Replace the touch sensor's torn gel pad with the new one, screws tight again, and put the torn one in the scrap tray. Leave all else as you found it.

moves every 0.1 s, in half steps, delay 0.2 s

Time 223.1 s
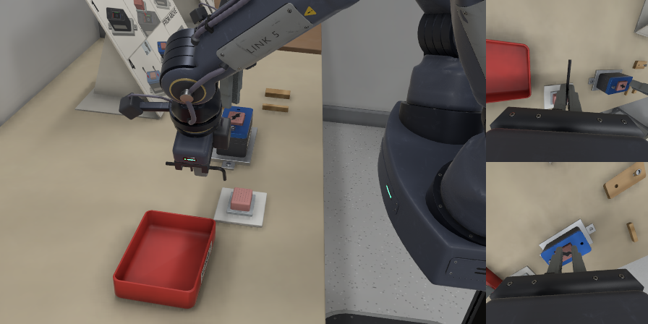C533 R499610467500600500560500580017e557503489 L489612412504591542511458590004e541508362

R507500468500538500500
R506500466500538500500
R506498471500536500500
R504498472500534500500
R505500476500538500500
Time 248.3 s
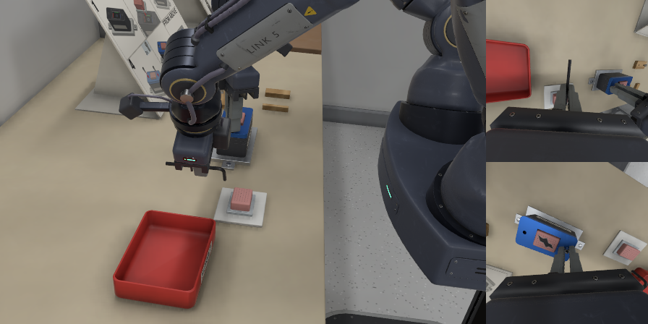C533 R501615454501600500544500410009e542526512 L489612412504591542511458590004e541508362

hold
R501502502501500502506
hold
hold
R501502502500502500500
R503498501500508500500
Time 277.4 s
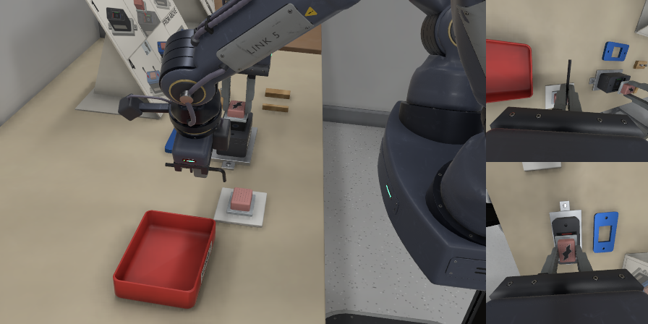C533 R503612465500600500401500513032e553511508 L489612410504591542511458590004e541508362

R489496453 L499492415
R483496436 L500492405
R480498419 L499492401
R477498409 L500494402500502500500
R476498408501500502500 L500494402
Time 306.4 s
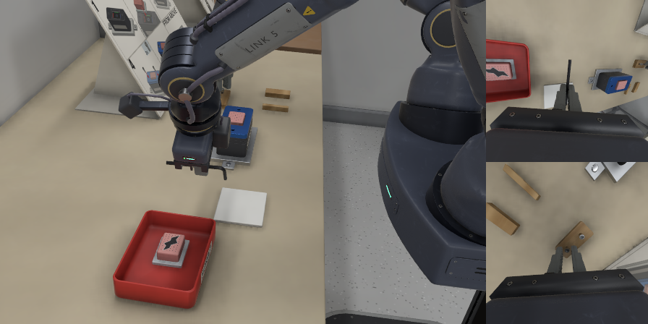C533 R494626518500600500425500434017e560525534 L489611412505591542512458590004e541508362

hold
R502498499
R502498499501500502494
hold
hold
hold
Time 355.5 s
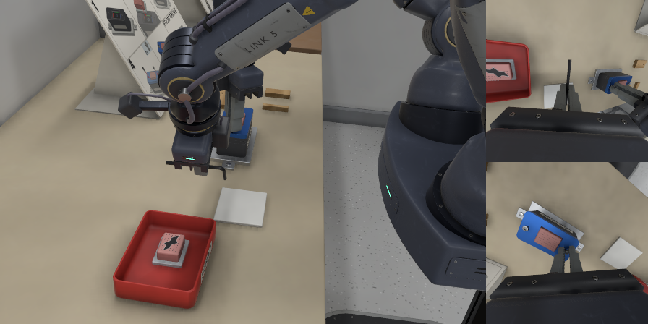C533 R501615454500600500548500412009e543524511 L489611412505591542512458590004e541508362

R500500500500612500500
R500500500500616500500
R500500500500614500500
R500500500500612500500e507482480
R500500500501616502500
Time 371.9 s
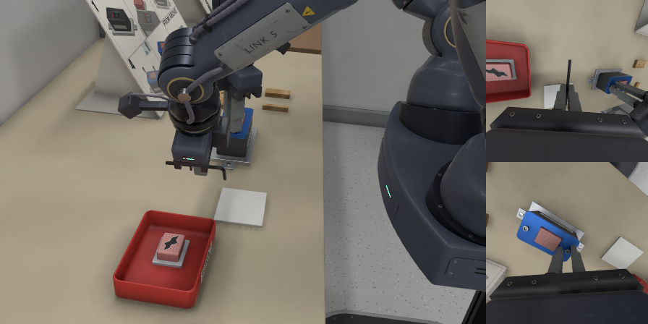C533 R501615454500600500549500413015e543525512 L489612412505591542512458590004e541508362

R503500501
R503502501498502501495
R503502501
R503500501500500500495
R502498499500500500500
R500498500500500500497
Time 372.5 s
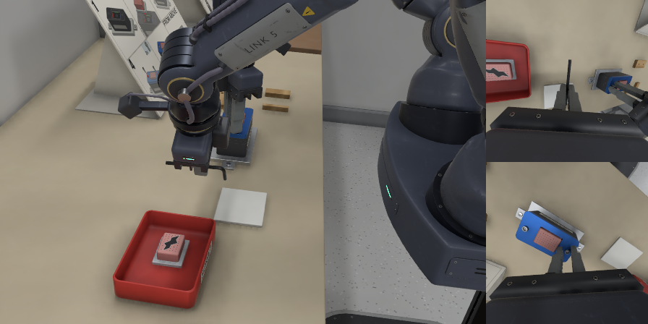C533 R501616454500600500548500412015e543525512 L489611412505591542512458590004e541508362

hold
hold
hold
R503500501500508500500
R503498501500546500500
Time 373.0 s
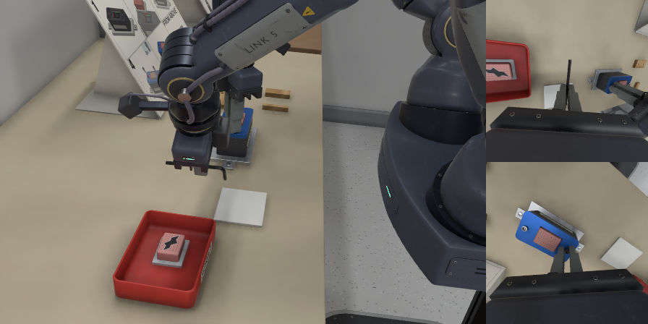C533 R501616454500600500548500412009e543525512 L489611412505591542512458590004e541508362

R503498501501588502500
R503500501501610502500
R503500501500616500500
R503500501500616500500
R503500501500614500500
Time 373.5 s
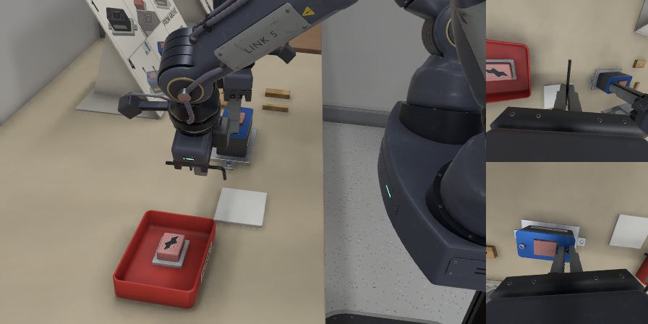C533 R501616454499600500498500400009e544521509 L489611412505591542512458590004e541508362

R504500502500614500500
R502500503500614500500
R504500502502614499500
R503498501502614499500e504486475
R504498502500616500500
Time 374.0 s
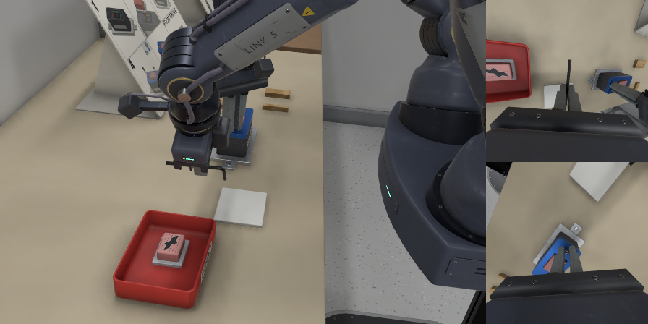C533 R501616454499600500412499452009e547515501 L489612412505591542512458590004e541508362

R504498502500612500500
R504498502500612500500
R504498502502614499500
R504498502502614499500
R504498502500614500500
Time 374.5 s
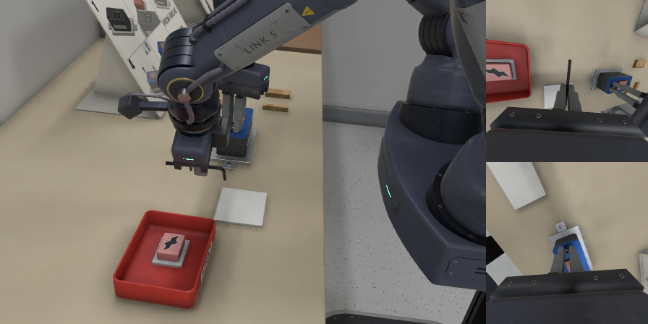C533 R501616454500600500414500552009e549510494 L489612412505591542512458590004e541508362

R504498502500614500500
R504498502500614500500
R504498502500614500500
R504498502500612500500
R504498502501612497500
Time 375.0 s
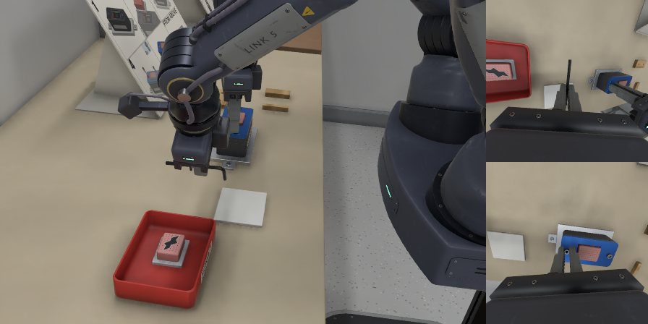C533 R501616454500600500502500600009e552506485 L489612412505591542512458590004e541508362

R504498502501614497500
R504498502500612500500
R504498502501612502500
R503498501500614500500
R503498501502614499500
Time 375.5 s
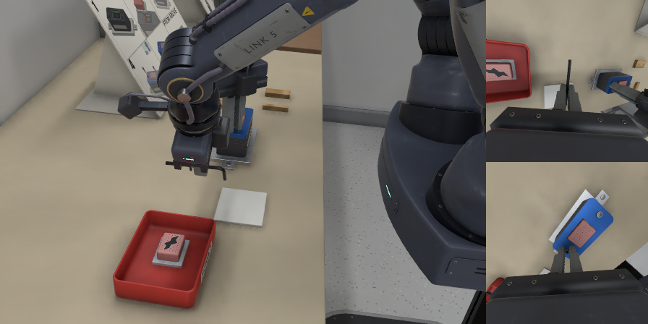C533 R501616454500600499587500549009e555504475 L489612412505591542512458590004e541508362

R503498501502612499500
R503498501500614500500
R503498501500614500500
R501498502500604500500e508506463
R501496502500568500500
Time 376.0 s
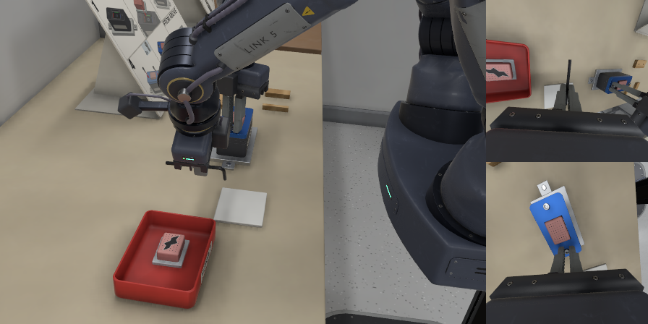C533 R501616454500600499586500449009e558504463 L489612412505591542512458590004e541508362

R501496502501526502500
hold
hold
hold
hold
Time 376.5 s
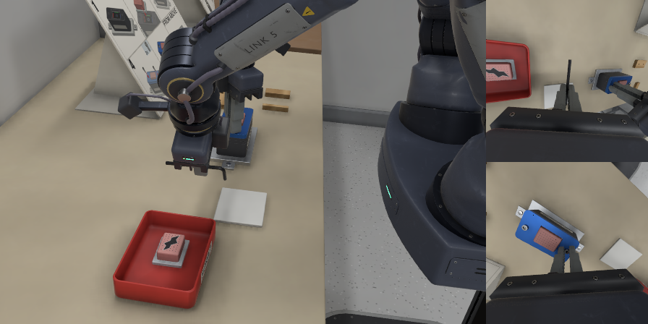C533 R501616454500600500550500414009e559505457 L489611412505591542512458590004e541508362

R501496502500500500506
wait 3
R504498502
hold
R503500501500474500500
R502498499500432500500
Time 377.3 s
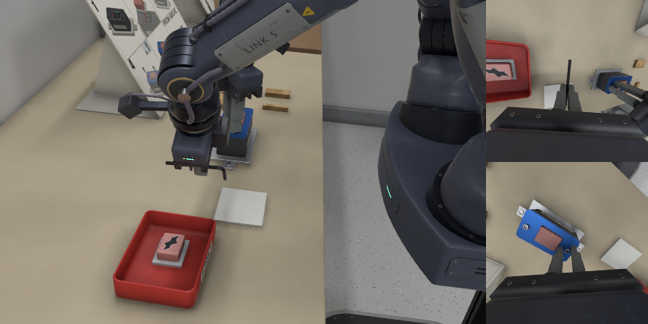C533 R501616454500600500550500414015e559505457 L489611412505591542512458590004e541508362

R503498501500402500500
R501498502500392500500
R503500501500390500500
R503498501500388500500
R503498501500388500500
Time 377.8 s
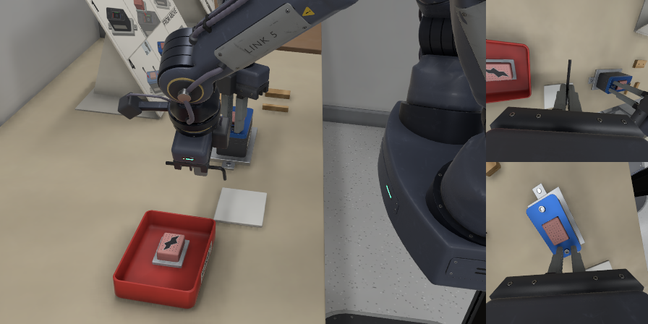C533 R501616454500600500591500459015e558504464 L489612412505591542512458590004e541508362

R501498502500390500500
R501498502499390498500
R503500501499392498500
R503500501500390500500
R503498501500388500500
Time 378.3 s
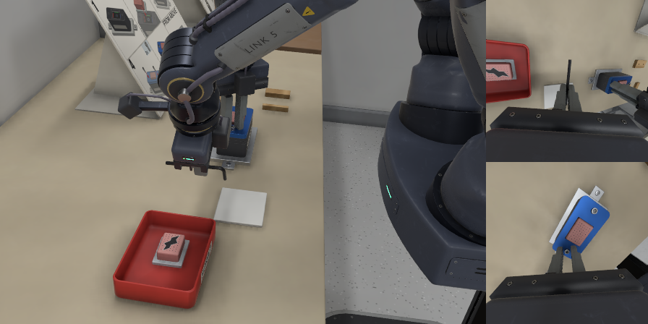C533 R501616454500600500583500556015e555504475 L489611412505591542512458590004e541508362

R503498501500392500500
R503498501500390500500
R503500501500390500500
R503500501500390500500
R504500502500390500500e487518540
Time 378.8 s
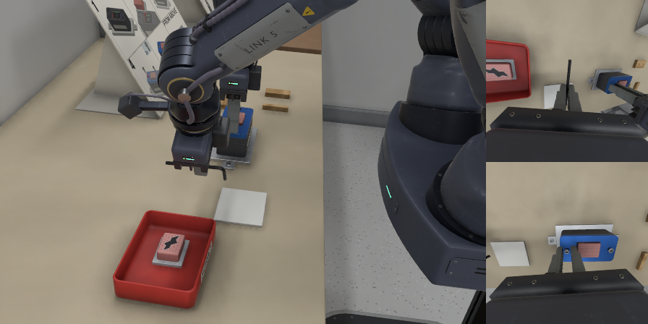C533 R501616454500600501496500600015e552506485 L489611412505591542512458590004e541508362

R503498501500392500500
R501498502500388500500
R502500499500388500500
R502500499500416500500
R503498501500458500500
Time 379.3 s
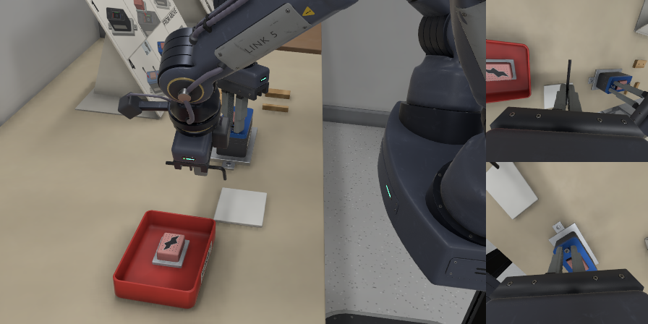C533 R501616454500600501413500549015e549510494 L489611412505591542512458590004e541508362

hold
hold
hold
R500498500
R499498498498500501495
hold
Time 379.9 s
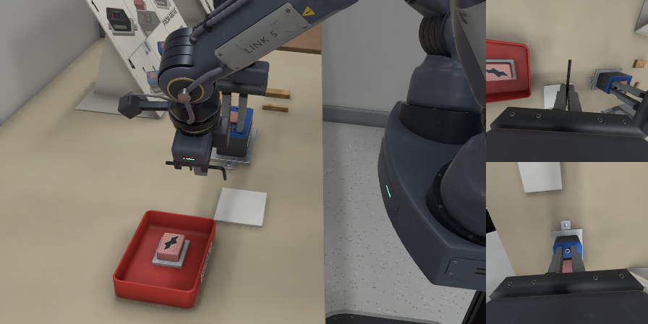C533 R501616454500600500401500513015e548512497 L489611412505591542512458590004e541508362

R502500499500500500495
hold
R501498502500500500497
R501498502
hold
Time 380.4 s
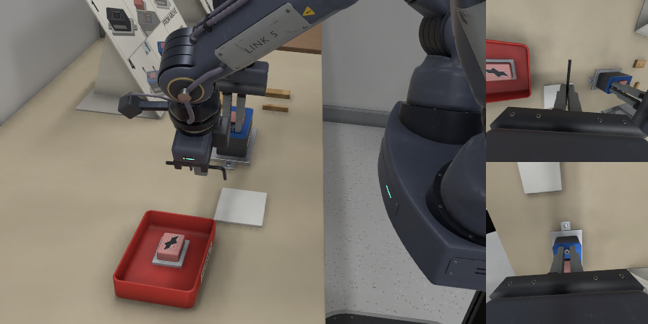C533 R501616454500600500401500513010e548512497 L489611412505591542512458590004e541508362

hold
hold
hold
R500498500500508500497
R500500500500546500500
R500500500500588500500
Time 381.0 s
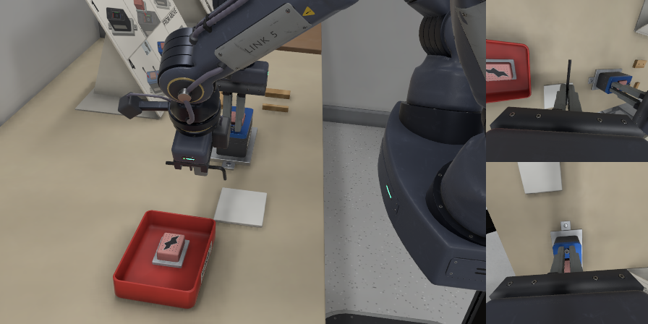C533 R501616454500600500401500513009e548512497 L489611412505591542512458590004e541508362

R500500500500612500500
R500500500501616502500
R500500500501616502500
R501500502501616502500
R501500502500616500500
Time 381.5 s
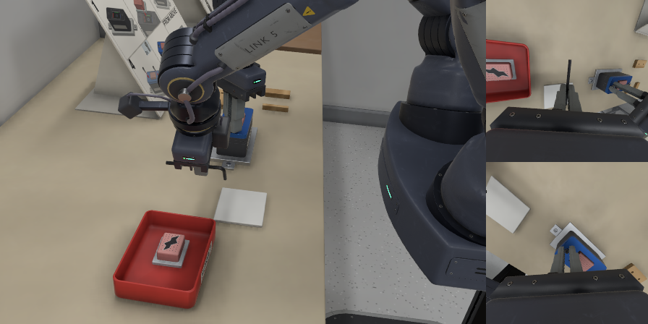C533 R501616454500600500444500583009e550509491 L489611412505591542512458590004e541508362

R501498502500618500500
R501498502501616502500
R501498502501616502500
R501498502501614502500
R501498502500614500500
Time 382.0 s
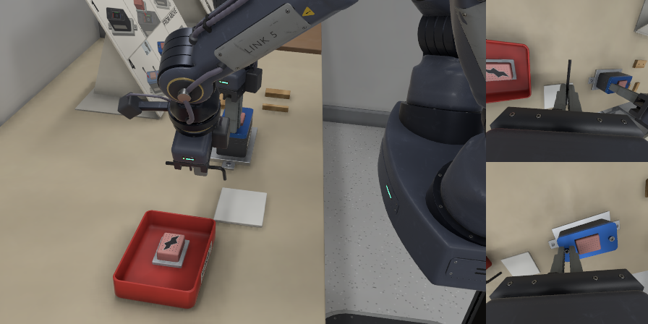C533 R501616454500600500544500590009e553505481 L489612412505591542512458590004e541508362

R500498500500614500500
R500498500501614502500e508498463
R500498500501614502500
R500498500501606502506
R500498500501568502500
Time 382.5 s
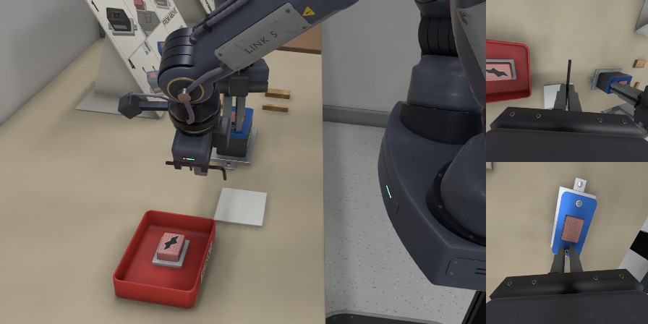C533 R501616454501600500600499507009e556504471 L489611412505591542512458590004e541508362

hold
hold
hold
R503498501500500500500
hold
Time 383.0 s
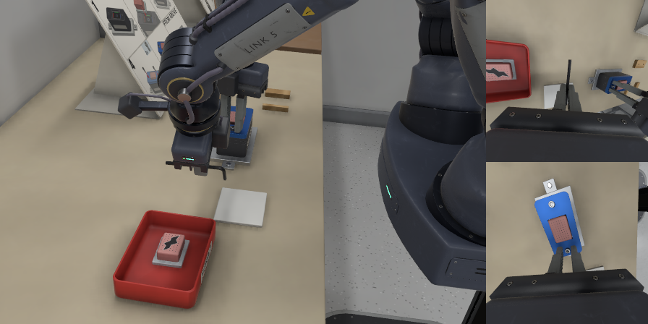C533 R501616454500600500594500467015e557504465 L489612412505591542512458590004e541508362

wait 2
R504486502500496500500
R505472504498492501500
R506468518497484502500
R505474532497474502500
R503486545495468503500 L504496507499496498500
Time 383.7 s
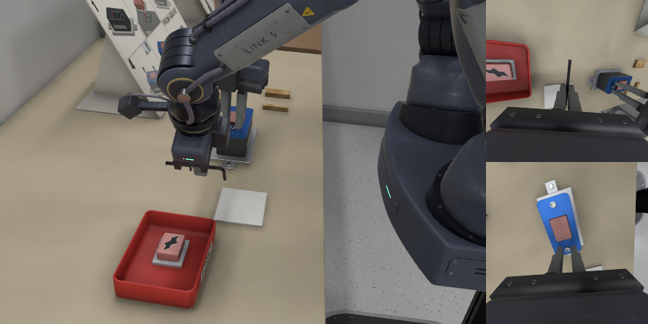C533 R501613454500600500595500469015e559503467 L489612412505591542512458590004e541508362

R501492553495464503503 L505494513496490498500
R502496555495464503500 L508492521494484497500
R502496555494462506500 L510492529492478495500
R503496556494462506500 L511490535489472493500
R506496557495462503500 L513488539488468491500
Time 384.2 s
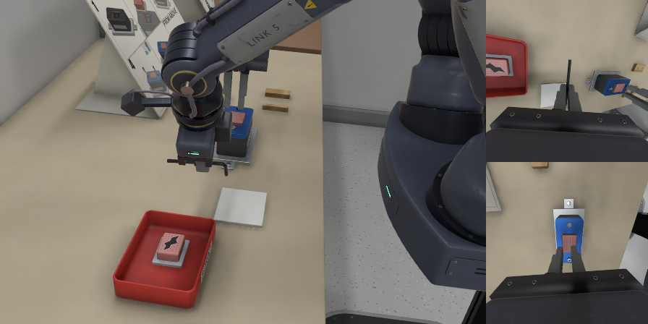C533 R501609465498600495600502497015e561500479 L490611415504592540505460591004e542507364

R505496553495462503500 L512488540489468493500
R505494553493462504500 L511488538489468493500
R504496551493464504500 L512486537488468491500
R505498553493464504500 L512484537488466491500
R505498553494462506500 L513486539488466491500
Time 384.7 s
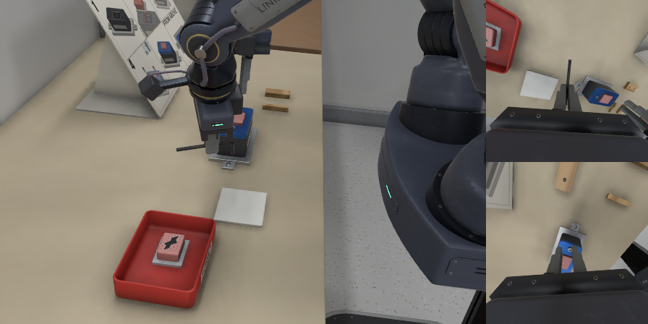C533 R502609480497599489595507532018e563500494 L492608424501595531476470592004e545503376

R504498551494462506500 L513490539489468493500
R502502547494464506500 L512490537489468493500
R500504544493464509500 L512488537488466491500
R500506539491466512500 L513490539489466493500
R499506538491466512500 L513490541490466494500
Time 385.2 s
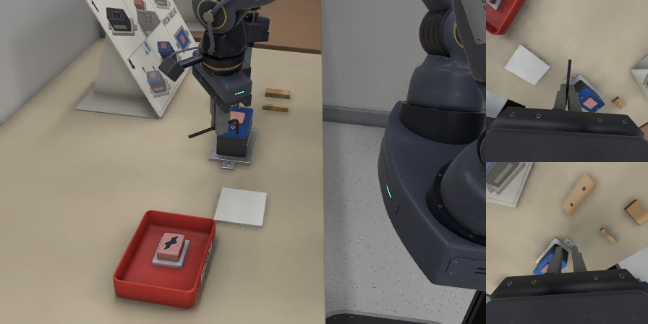C533 R503609494497598482578514561018e565502505 L495605435500598520447483583004e549500389

R502508538491464512500 L513492541491466496500
R502508536491464512500 L511494542492466498500
R502508536489466513500 L511496542493466500500
R502510536489466513500 L511496542491464501500
R502510536491464512500 L511496542491464501500
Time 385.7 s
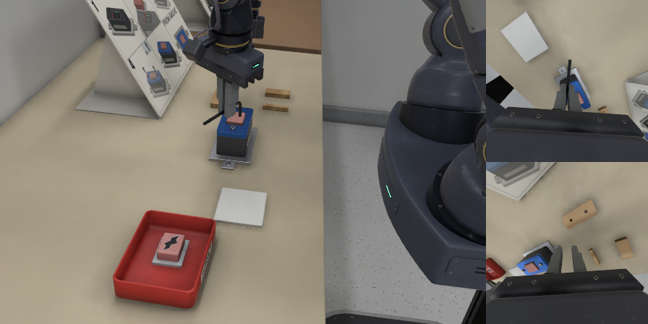C533 R502611504494596472552527581018e567505515 L498603446500599511423493563004e552501403

R503508533491466512500 L511496542493466500500
R501506530490470511500 L511498542493466500500
R501506525492474510500 L511498542493464500500
R500504519495480508500 L513500541493464500500
R500502512498488504500 L514504536494464501500
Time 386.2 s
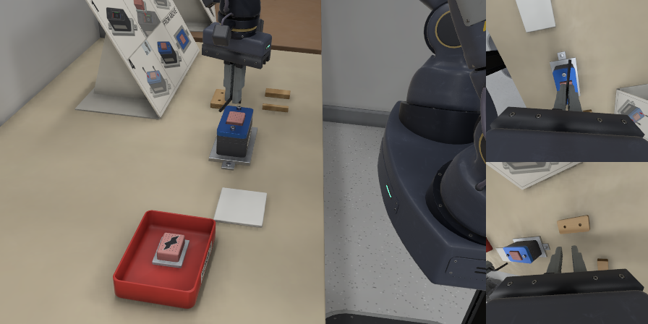C533 R502613514494592461522539589018e567511525 L501602458498600503407497535004e557504416

R503500505499494503500 L513512522496470500500
L511518510498474501500
L508520502500480500500
L506516499500488500500
R501498497 L502510496500494500500
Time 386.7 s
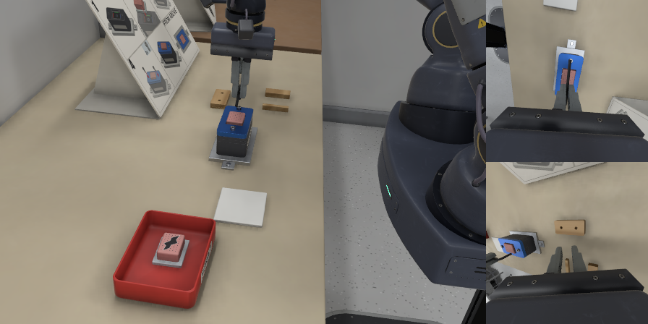C533 R502614517495591458511542590018e567514528 L503605466498600497400499506004e560509426

hold
hold
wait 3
R501498495 L502498496
hold
L501498497
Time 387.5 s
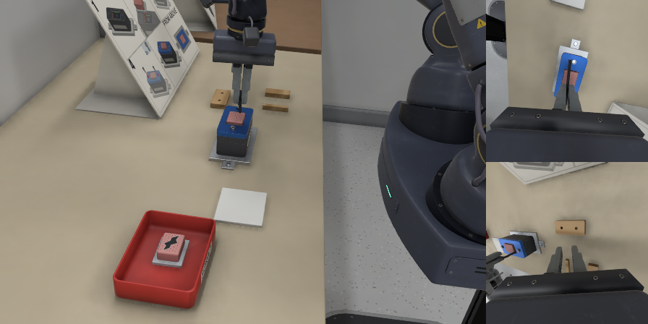C533 R502614517494591458511542590018e567513528 L504608466498600497400498501004e560510428

hold
hold
R502498499 L502500499
L502502499500502500500
L503504501
L501504502502502499500
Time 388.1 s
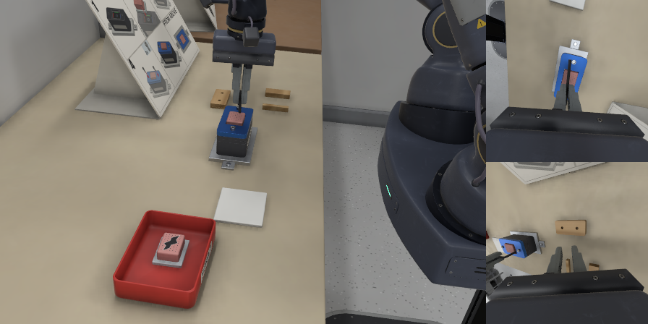C533 R502614517494591458511542590018e567513528 L504608466498600497400498501004e560510428

hold
hold
hold
L501498497500502500500
L501500497500504500500
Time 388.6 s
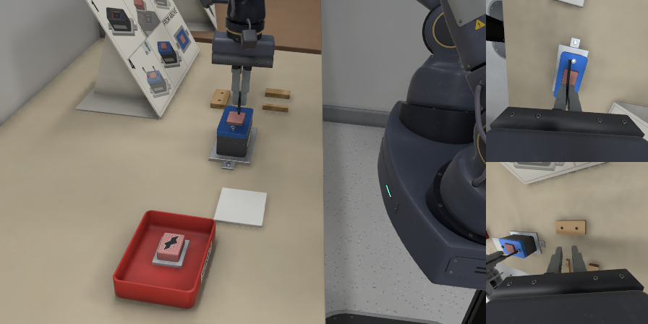C533 R502614517494591458511542590018e567513528 L504609466499600498400499502004e560510428

L501502497500504500500
L501502497501504502500
L501502497501506502500
L501500497500506500500
hold
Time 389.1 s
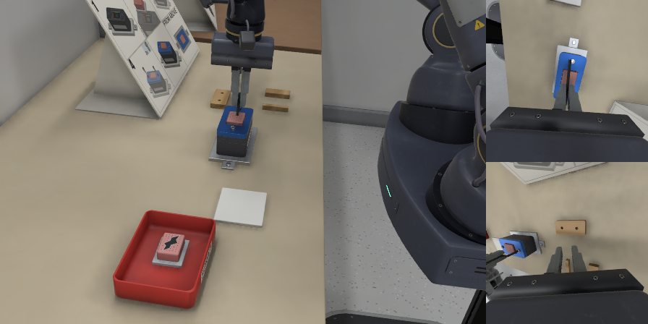C533 R502614517494591458511542590018e567513528 L503609466498600498400499505004e559510428

hold
hold
L502500499500502500500
L500502500500506500500
L496502500500518500500
L492500502501530502500
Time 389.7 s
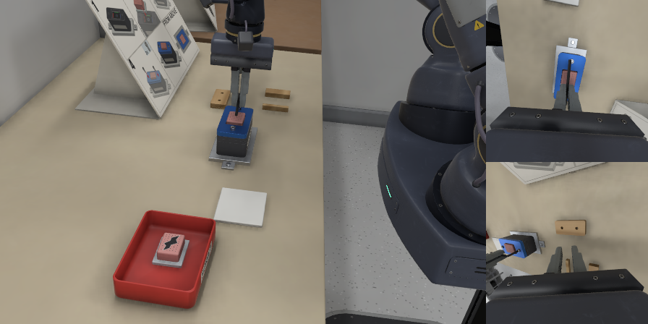C533 R502614517494591458511542590018e567513528 L503609466499600498400499508004e559511428

L491500501501536502500
L489500502503538501500
L490500503502538499500
L490500503500538500500
L491500505500538500500
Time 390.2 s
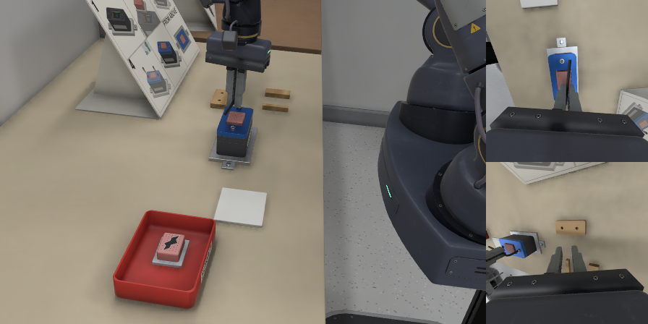C533 R502614517494591458511542590018e567513528 L501610466498600498406499533004e556511426

L491500505501538502500
L492500507501538502500
L492500507501538502500
L494500506500538500500
L494500506500534500500
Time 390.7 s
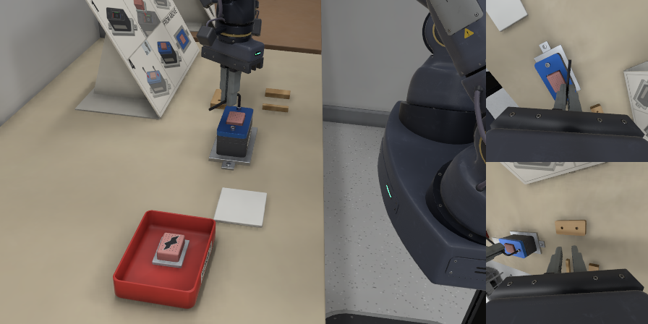C533 R502614517494591458511542590018e567513528 L498610468497600499423499564004e552512424

L497500502502522499500
hold
hold
hold
hold
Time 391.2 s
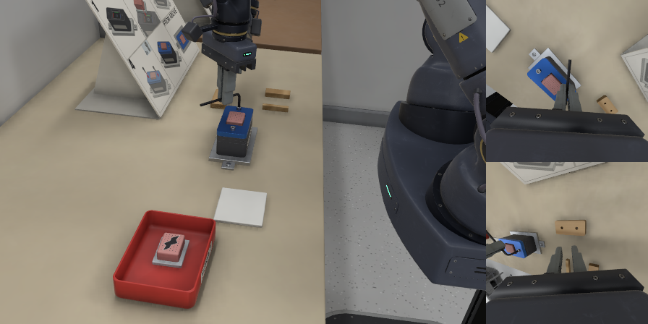C533 R502614517494591458511542590018e567513528 L497610470498600500440499580004e549514423

L498498501498510501500
L498498504498522501500
L497498506501528502500
L497498506503526501500
L498498504501518502500
hold
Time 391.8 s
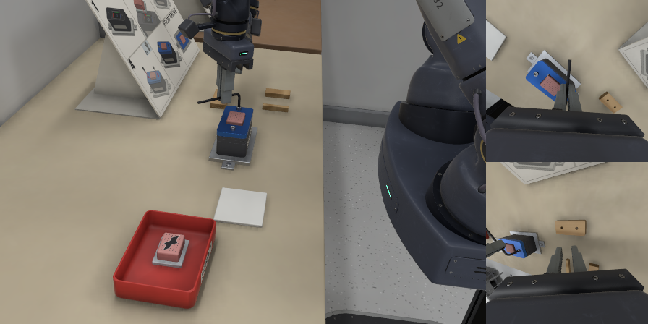C533 R502614517494591458511542590018e567513528 L496610471497600499451499587004e548514423

L502498499500500500500
hold
hold
L499498503501512502500
L499498505501524502500
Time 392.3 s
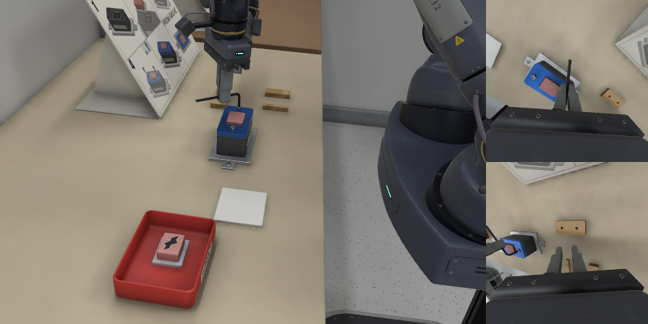C533 R502614517494591458511542590018e567513528 L496610471498600500458499591004e547515423

L499498505502528499500
L499498505502526499500
L500498504500516500500
hold
L502498499
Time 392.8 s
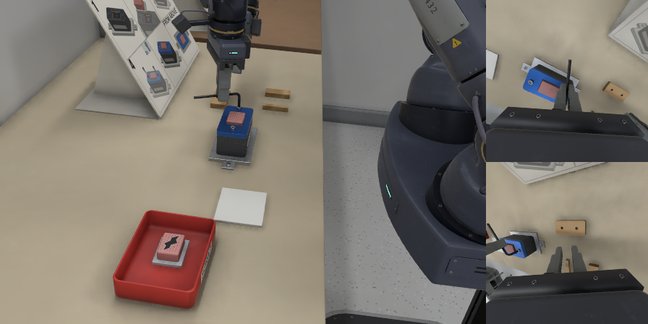C533 R502614517495591458511542590018e567513528 L495610473498600501476499597004e545516422

hold
L502498499503502501500
L501498502503512501500
L500498504500522500500
L500498507500528500500
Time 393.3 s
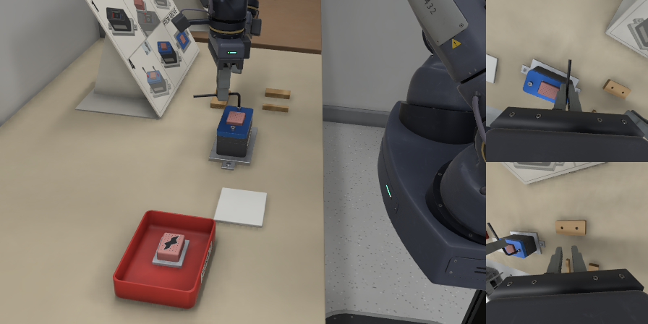C533 R502614517494591458511542590018e567513528 L495610473498600501479499598004e545516422

L501498506500526500500
L502498503501516502500
hold
hold
L501498502502512499500
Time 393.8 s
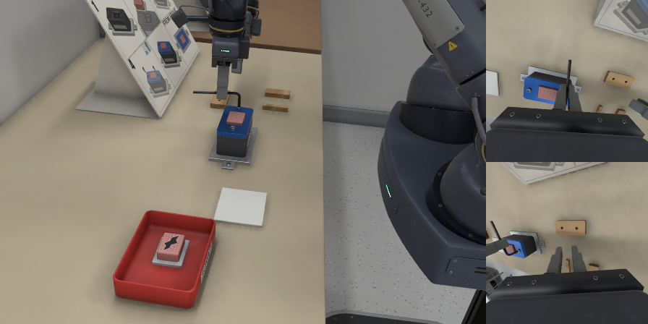C533 R502614517494591458511542590018e567513528 L495610475497600501499499600004e544517422

L501498506502522499500
L501498506500528500500
L502498508500526500500
L502498503500516500500
hold
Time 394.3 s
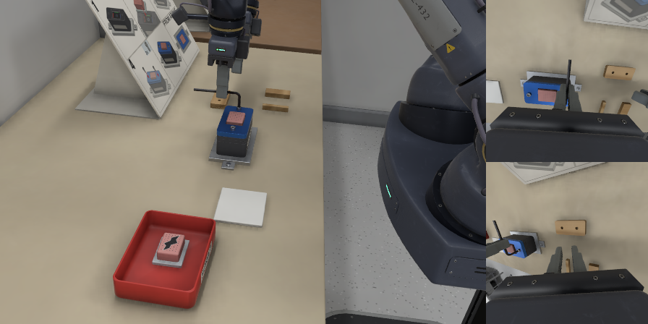C533 R502614517494591458511542590018e567513528 L495610476498600501515499599004e543518421

hold
L503498501503512501500
L503498505503524501500
L504498507500528500500
L504498507500526500500
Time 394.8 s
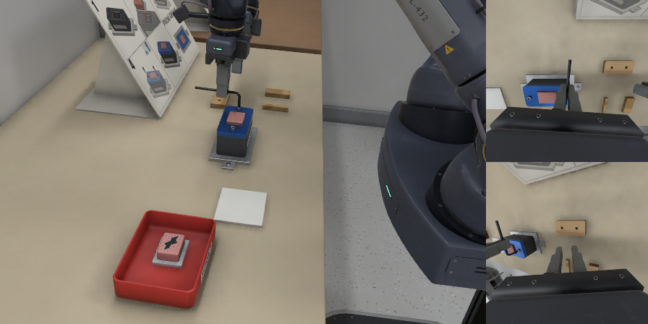C533 R502614517494591458511542590018e567513528 L495610477498600502525498597004e542518421

L503498505500516500500
hold
hold
hold
L504498502503510501500
L506498506503522501500
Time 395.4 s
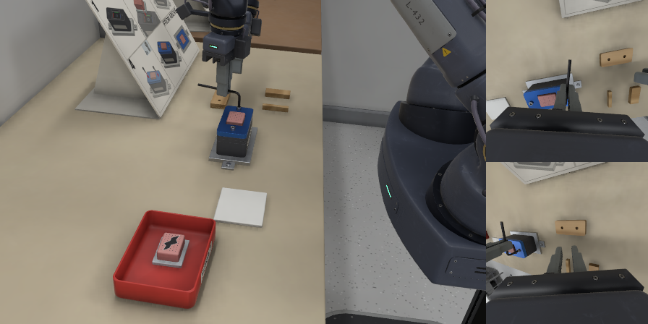C533 R502614517494591458511542590018e567513528 L496610479499600501540499592004e541519421

L507500508500528500500
L506500506500526500500
L505500504501516502500
hold
hold
